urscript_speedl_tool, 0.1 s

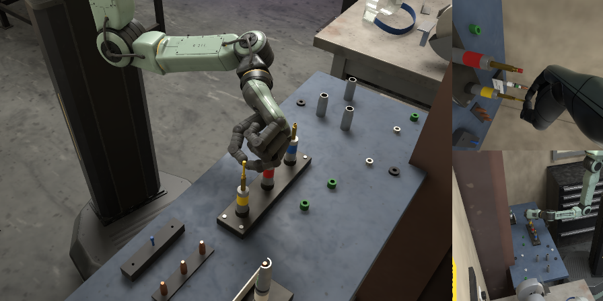R 32 597 564, -55 41 -72, 76 -12 -64, 0, tips 23 43 129, 25 63 132, 9 53 81, -13 50 72. Base. Camera 767, 0 70 71, 100 0 0

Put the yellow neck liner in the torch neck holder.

speedl(in_tool([0.064, -0.013, 0.020, 0.00, 0.00, 0.00]), a=5)
rq_move(255)
set_thumb([0.000, 0.000, 0.000])
set_index([0.000, 0.000, 0.000])
set_middle([0.000, 0.000, 0.000])
set_ring([0.000, 0.000, 0.000])
set_base([0.000, 0.000, 0.00])
